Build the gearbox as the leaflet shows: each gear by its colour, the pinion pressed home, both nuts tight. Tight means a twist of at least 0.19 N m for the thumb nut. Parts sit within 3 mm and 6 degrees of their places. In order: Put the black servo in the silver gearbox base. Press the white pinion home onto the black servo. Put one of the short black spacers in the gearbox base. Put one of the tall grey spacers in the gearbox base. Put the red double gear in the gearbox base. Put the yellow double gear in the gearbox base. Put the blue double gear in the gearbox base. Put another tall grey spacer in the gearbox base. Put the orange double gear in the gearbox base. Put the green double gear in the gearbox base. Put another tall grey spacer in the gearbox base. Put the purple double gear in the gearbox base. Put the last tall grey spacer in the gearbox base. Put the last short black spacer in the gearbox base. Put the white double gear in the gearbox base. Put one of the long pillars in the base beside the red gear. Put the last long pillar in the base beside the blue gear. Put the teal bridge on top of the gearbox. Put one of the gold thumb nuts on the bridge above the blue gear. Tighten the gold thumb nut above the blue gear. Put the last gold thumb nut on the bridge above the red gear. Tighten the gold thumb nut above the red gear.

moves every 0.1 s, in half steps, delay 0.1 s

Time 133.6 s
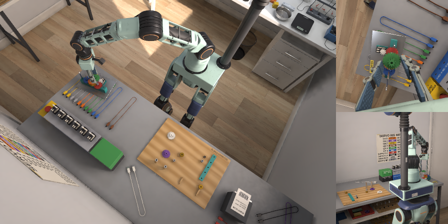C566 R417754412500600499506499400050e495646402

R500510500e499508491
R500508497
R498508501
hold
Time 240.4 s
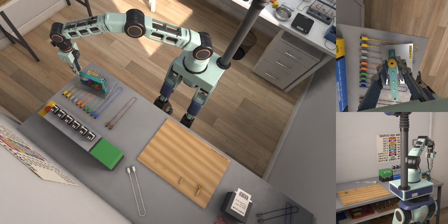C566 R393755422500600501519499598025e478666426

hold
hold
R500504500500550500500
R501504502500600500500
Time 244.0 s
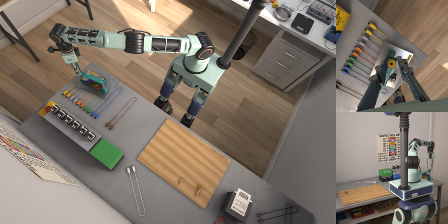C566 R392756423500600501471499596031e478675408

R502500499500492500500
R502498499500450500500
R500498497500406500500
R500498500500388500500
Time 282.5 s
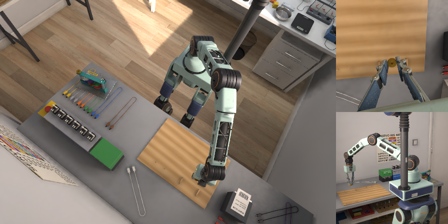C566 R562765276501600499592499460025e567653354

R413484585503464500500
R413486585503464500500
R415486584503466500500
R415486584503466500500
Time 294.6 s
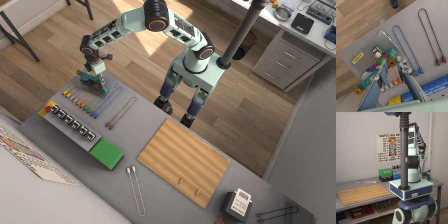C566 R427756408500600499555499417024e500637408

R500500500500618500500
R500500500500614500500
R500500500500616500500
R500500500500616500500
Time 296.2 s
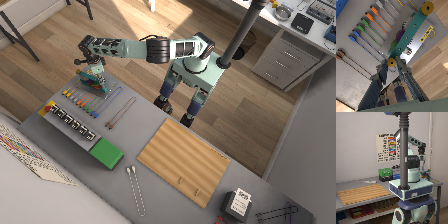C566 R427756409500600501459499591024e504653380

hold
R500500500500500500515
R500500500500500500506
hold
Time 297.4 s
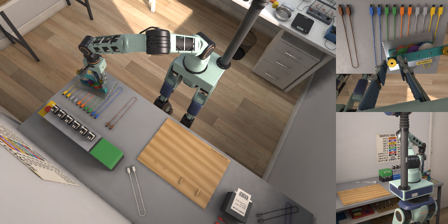C566 R427756408500600501403499523031e503648385

R501498502500386500500
R500500500499382498500
R500500500499382498500e495484531
R500500500500384500500
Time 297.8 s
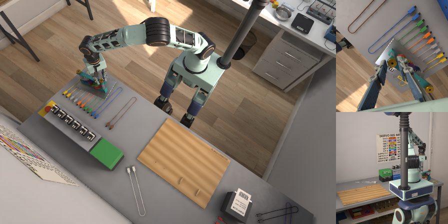C566 R427756408500600500420500439031e502643393

R502500499500384500500
R500500500500386500500
R500500500500386500500
R500500500500386500500
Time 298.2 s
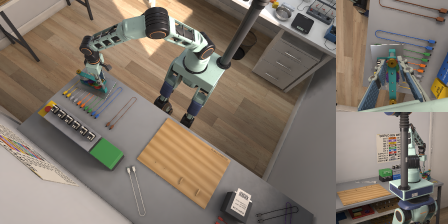C566 R427756408500600500496500400031e501640400

R500498500499384498500
R500500500499384498500
R498500501500386500500
R500500500500384500500
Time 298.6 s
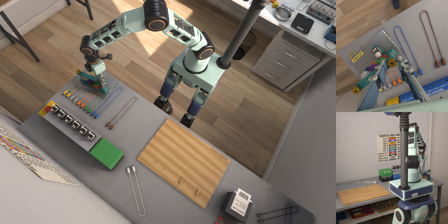C566 R427756408500600499575499434031e500637408

R500500500500384500500
R500500500500384500500e497496530
R500500500500384500500
R500500500500386500500
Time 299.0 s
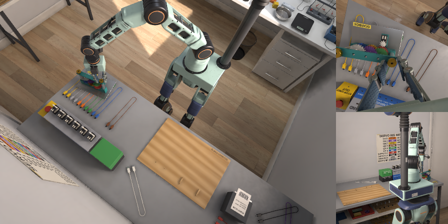C566 R427756408501600500599499517031e499636416

R500500500500384500500
R500500500499386498500
R500500500499386498500
R498500501500392500487
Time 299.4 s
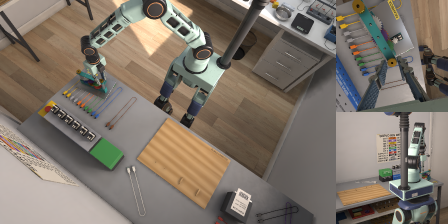C566 R427756408501600501550499587031e497636424

R500500500498432501500
hold
R502500499500498500500
hold
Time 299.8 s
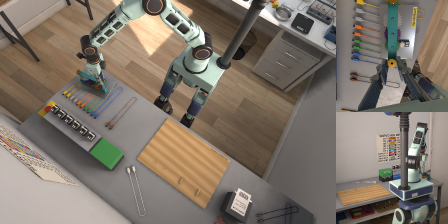C566 R427756408500600500511500599025e497636429

hold
R500500500500550500504
R500500500500598500500
R502500499500614500500
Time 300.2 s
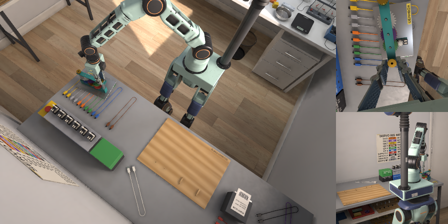C566 R427756408500600500536500593024e497636427

R502500499500616500500e507498458
R502500499500618500500
R500500500500616500500
R500500500500616500500
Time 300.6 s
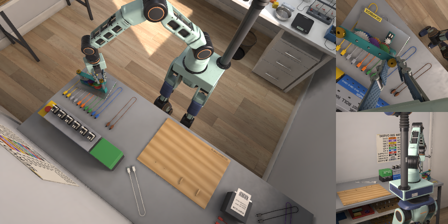C566 R427756408500600500595500531024e498636419

R500500500500616500500
R500500500502616499500
R499500498502616499500
R499500498500616500500
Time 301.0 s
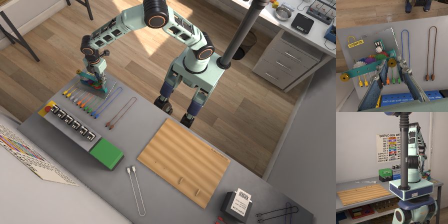C566 R427756408500600500585499447024e500636412

R500500500500616500500
R500500500500616500500e505512459
R500500500500618500500
R500500500500616500500
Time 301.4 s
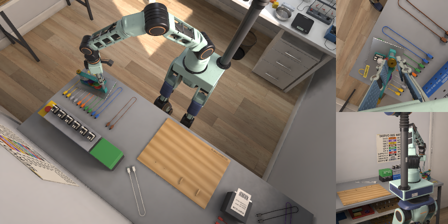C566 R427756408500600499512499401024e501638404

R500500500500616500500
R500500500501616502500
R500500500503616500500
R500500500502616499500
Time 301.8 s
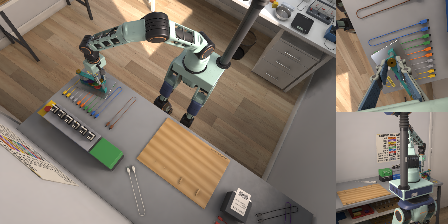C566 R427756408499600500430499428024e502641396

R500500500500614500500
R500500500500616500500e505526462
R500500500500616500500
R500500500502616499500
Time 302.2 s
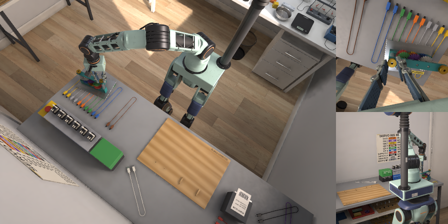C566 R427756408499600500400499509024e502646389

R500500500502614499500
R500500500500616500500
R500500500501608502500
R500500500502566499500
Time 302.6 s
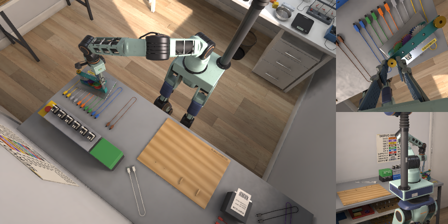C566 R427756408500600500443500582024e503651382

R500500500502522499500
hold
hold
R500500500500500500514
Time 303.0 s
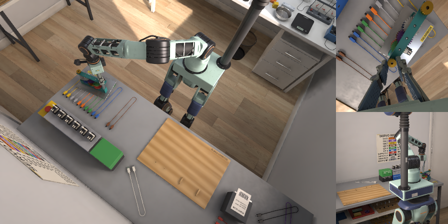C566 R427756408500600501460499592024e503653380

R500500500500500500506
hold
hold
R501500502500472500500e500498500
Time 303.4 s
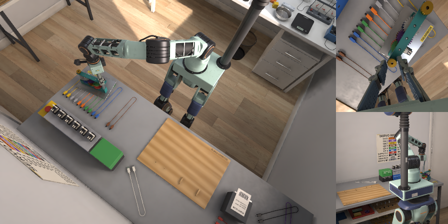C566 R427756408500600501460499592031e503653380

R501500502500426500500
R500502500500396500500
R500500500500386500500
R500498500500384500500
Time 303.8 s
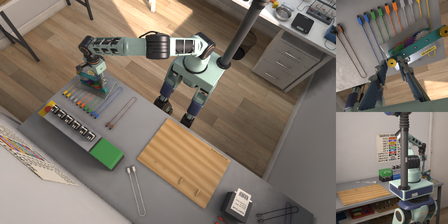C566 R427756409500600501416499554031e503651383

R500498500500384500500
R500500500500384500500
R500500500500384500500e497482530
R500500500500384500500
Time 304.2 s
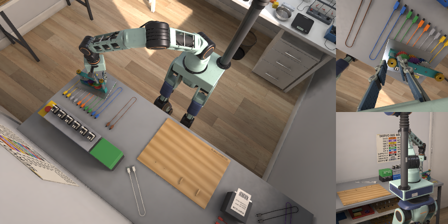C566 R427756408499600500405499469031e502645390

R500500500500384500500
R500498500499384498500
R500500500499384498500
R500500500500384500500
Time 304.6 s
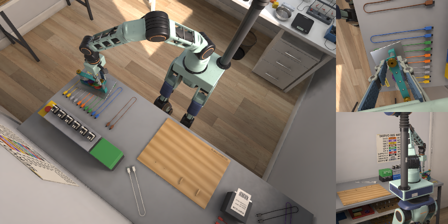C566 R427756408500600500464500407031e501641397

R500500500500384500500
R500500500500386500500
R500500500500384500500e495492531
R500498500500384500500
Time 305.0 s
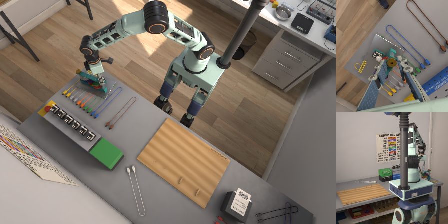C566 R427756408500600500550500413031e500638406

R500500500500386500500
R500500500500384500500
R500500500499384498500
R500500500500384500500
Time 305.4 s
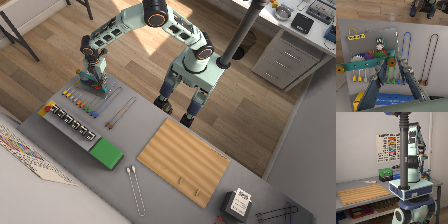C566 R427756408500600500599500484031e499636413

R500500500500386500500
R502500499500386500500
R500500500500384500500
R500500500500382500500e494500529
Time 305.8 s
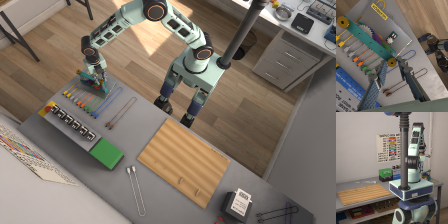C566 R427756408501600501575499566031e498636421

R500500500499384498500
R500500500499412498487
R500500503500458500500
hold
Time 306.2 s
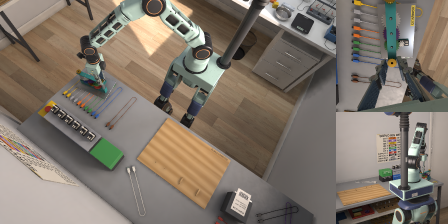C566 R427756408501600501512499599025e496636427

hold
hold
R500500500500500500500
R500500500500500500504
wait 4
R500500500500548500500
R500500500500598500500
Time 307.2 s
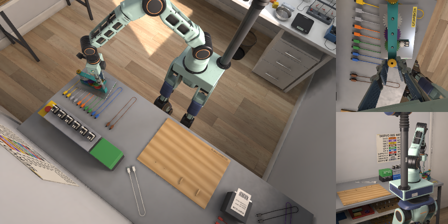C566 R427756408500600501511499599024e497636428

R502500499500616500500
R502500499500616500500
R500500500500616500500
R500500500500614500500
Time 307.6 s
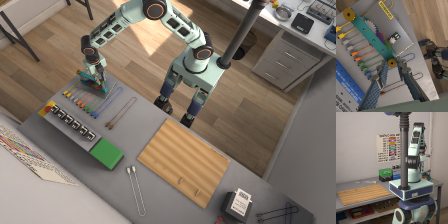C566 R427756408501600500580500560024e498636421

R500500500500616500500
R500500500502618499500
R499500498502614499500e507508455
R500500500500616500500
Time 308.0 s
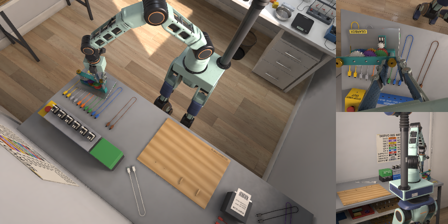C566 R427756408500600499597499477024e499636414

R500500500500616500500
R500500500502616499500
R500500500502614499500
R500500500500616500500
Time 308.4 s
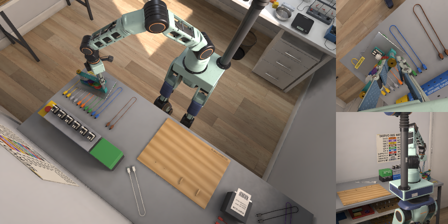C566 R427756408500600499543499410024e500638406

R500500500501616502500
R500500500501614502500
R500500500500616500500
R500500500500618500500e504522458
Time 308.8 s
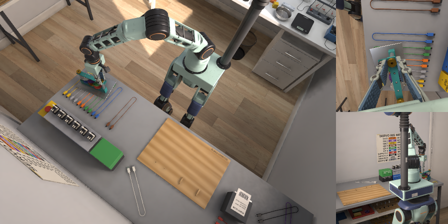C566 R427756408499600499458499409024e502640398

R500500500502616499500
R500500500502616499500
R500500500500616500500
R500500500500616500500
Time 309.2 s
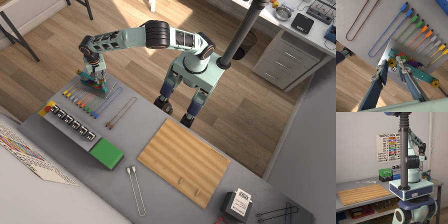C566 R427756408500600500403500475024e502645390

R500500500502616499500
R500500500502616499500
R500500500501616502500e504530465
R500500500501608502500
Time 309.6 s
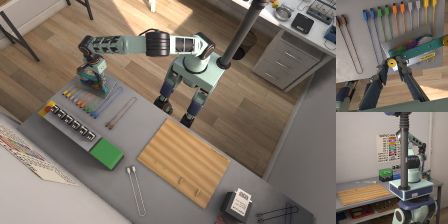C566 R427756408500600500419500559024e503650384

R500500500502566499500
R500500500502524499500
hold
hold
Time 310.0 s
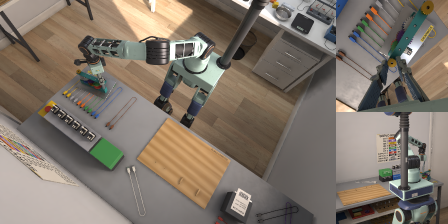C566 R427756409500600501460500592024e503654379

R500500500500500500514
R500500500500500500506
hold
hold
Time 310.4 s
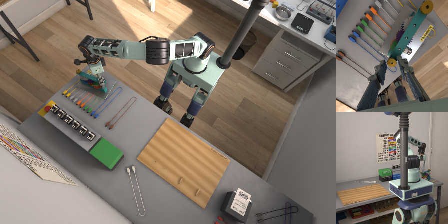C566 R427756408500600501460499592037e503654379

R500500500500492500500
R500500500500454500500
R500500500500414500500
R500500500500396500500
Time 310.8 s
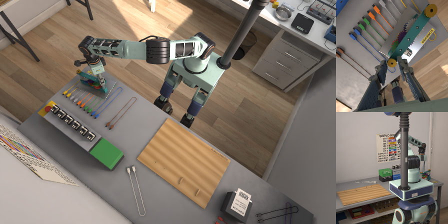C566 R427756408500600501447499585031e503653380

R500500500500394500500
R501500502500394500500e498480524
R501500502500394500500
R500500500500394500500
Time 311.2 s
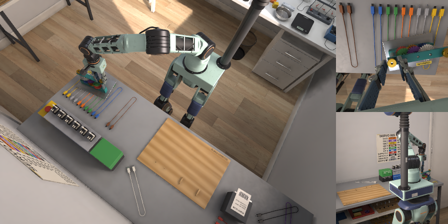C566 R427756408499600501402499521031e503648386

R500498500500394500500
R500500500500394500500
R500500500499394498500
R500500500499394498500
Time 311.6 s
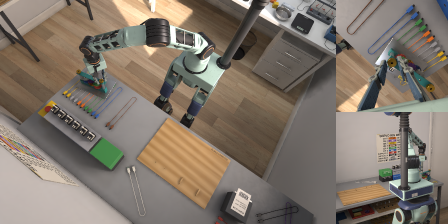C566 R427756408499600500418499443031e502643393

R500500500500394500500
R500500500500394500500e498488524
R500500500500394500500
R499500498500394500500
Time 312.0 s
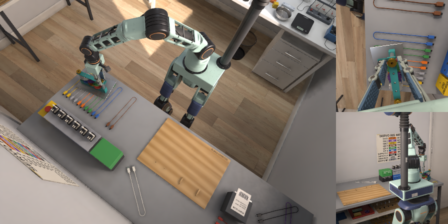C566 R427756408500600500485500401031e501640400

R500498500500396500500
R500500500500394500500
R500500500500402500479
R500500500500440500500
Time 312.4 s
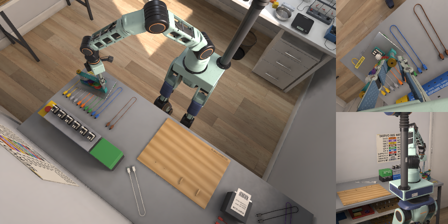C566 R427756408500600500562500421031e500638407

R500500500499478498500
hold
R501500502500508500500
R501500502500546500500
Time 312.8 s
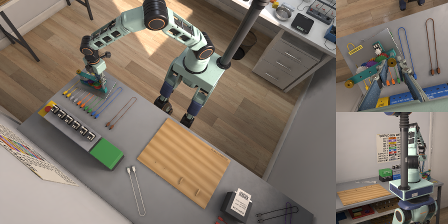C566 R427756408501600499581499441024e499637410

R501500502500584500500
R500500500500600500500
R500500500500604500500
R500500500502604499500
